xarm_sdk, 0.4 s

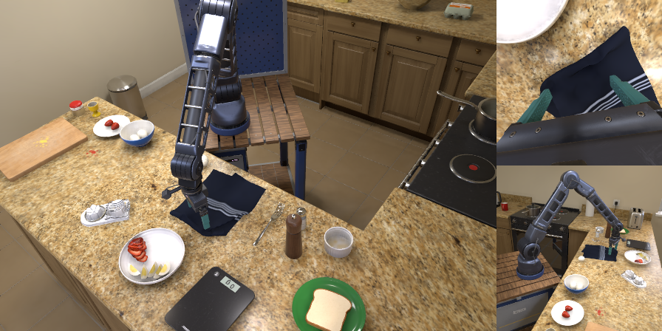R 804 -220 952, 0 0 -100, -90 -43 0, 110. Camera 1718 -61 1965, -75 2 -67, 10 99 -8
arm.set_servo_cartesian([803.7, -219.8, 952.2, -179.9, 0.1, -64.3])
arm.set_gripper_position(850)

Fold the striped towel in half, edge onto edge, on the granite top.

arm.set_servo_cartesian([776.2, -204.8, 953.0, -179.9, 0.1, -84.9])
